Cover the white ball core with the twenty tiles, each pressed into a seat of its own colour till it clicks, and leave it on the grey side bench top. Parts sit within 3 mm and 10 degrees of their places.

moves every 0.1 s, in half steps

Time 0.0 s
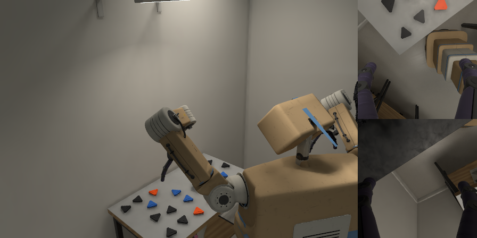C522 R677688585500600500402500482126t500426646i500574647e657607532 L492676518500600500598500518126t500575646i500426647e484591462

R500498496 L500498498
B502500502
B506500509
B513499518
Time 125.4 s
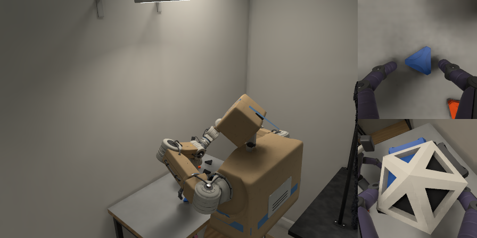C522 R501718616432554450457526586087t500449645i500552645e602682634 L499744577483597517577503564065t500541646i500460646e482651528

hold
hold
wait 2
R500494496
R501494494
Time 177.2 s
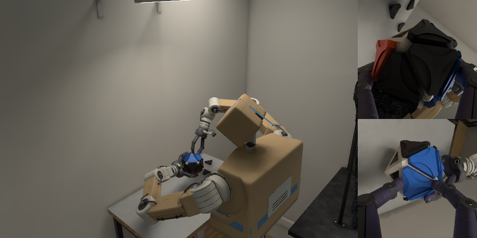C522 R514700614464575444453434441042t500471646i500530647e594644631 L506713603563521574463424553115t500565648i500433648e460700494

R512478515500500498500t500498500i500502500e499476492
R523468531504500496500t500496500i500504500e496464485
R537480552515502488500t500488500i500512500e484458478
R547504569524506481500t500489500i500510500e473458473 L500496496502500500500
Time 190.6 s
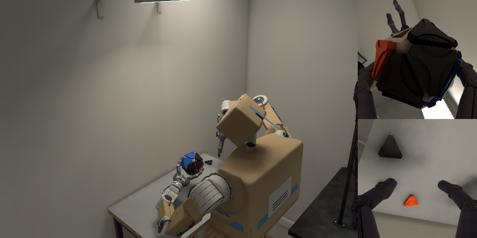C522 R553725653483597480476477406065t500458646i500541646e608643634 L506714603552471581415471544115t500565648i500433648e480723489

R530540521521470490500 L500496496479512470500t500471503
R528540519521470490500 L498494496479510470500
R526542517519470490500e489522505 L500496496479510470500
R523542513517472490500 L500496498483510472500
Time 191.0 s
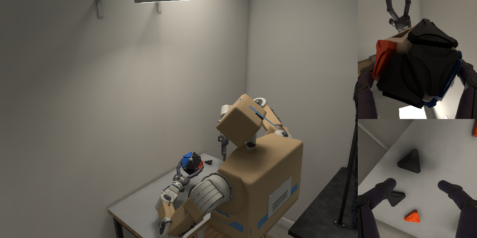C522 R559734658493599492497492400065t500458646i500541646e607647635 L506714603551471581415498553115t500565648i500433648e481724489

R517540510515476490500 L500496498484510476500
R511532505513482493500e488520503 L500494496488508481500
R506526501508490497500e492522503 L500494496491506487500
R504514498504496498500e496520504 L500496496497502494500
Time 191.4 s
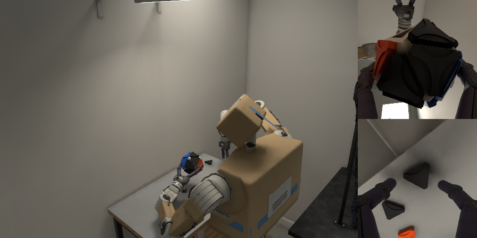C522 R563743661500600501513501401065t500458646i500541646e607651635 L506714603552471581421519558115t500565648i500434648e482724490

hold
L500496498500500500500
hold
hold
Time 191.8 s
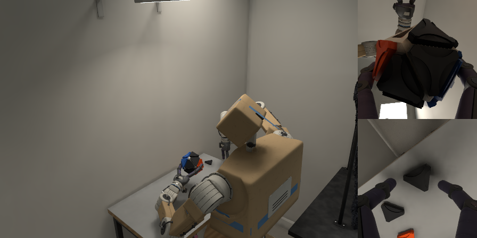C522 R563744661500600502514502401065t500458646i500541646e607652636 L506714603552471581421520558115t500565648i500434648e482724490

hold
R500494498 L500496496
hold
hold
Li500547503
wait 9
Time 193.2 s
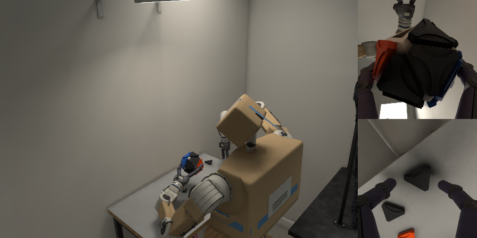C522 R563744661500600502514502401065t500458646i500541646e607652636 L506714603552471581421520558115t500565648i500434648e482724490

R496512498t500505500i500495500
R494526499
R496526500t500505500i500495500
R498518498t500505500i500495500
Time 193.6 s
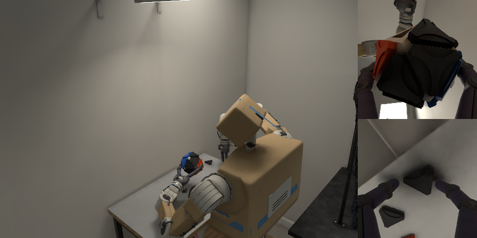C522 R562748662500600502513502401057t500463646i500536646e605654636 L506714603552471581421520558115t500565648i500434648e482724490

Rt500505500i500495500
R500500496t500505500i500495500
Rt500505500i500495500
Rt500505500i500495500
Rt500502500i500498500
Rt500505499i500493499
Rt500508498i500488497
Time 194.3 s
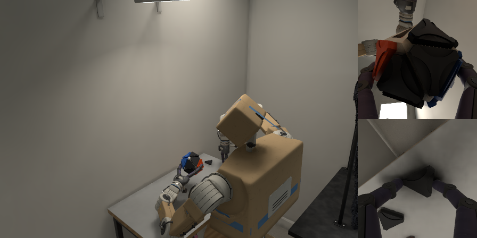C522 R562750662500600502514502401045t500469646i500531647e605655636 L506714603552471581421520558115t500565648i500434648e482724490

R500494496t500509498i500486497
R498478496t500510498i500485497 L500496498496502496500
R497458494500498502500i500486497 L500496498493504489500
R487438487493490505500 L498496496490506481500
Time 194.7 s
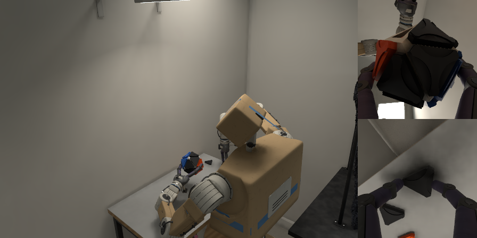C522 R561747661500600502514502401043t500470646i500530646e606653636 L506714603552472581422523558115t500565648i500434648e482724490

R478424479487480511500 L500496496484508476500
R471418471482474514500 L500496496483510474500
R467420466482472516500 L500496496483510474500
R460422463482470518500 L500496498485508474500
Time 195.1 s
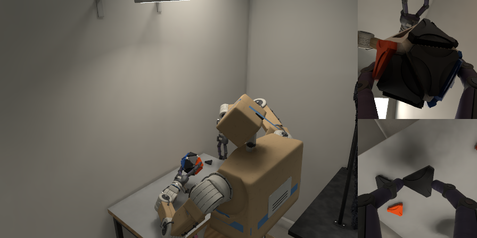C522 R557732657492599492528495404043t500470646i500530646e607646634 L506714603552471581431542559115t500566648i500434648e484724491

R456428461482470518500 L500494498486508478500
R452430459484470520500 L500494496490506485500
R453432455484472520500 L500494496493504489500t500470503
R451436452483472522500 L502496496497502494500
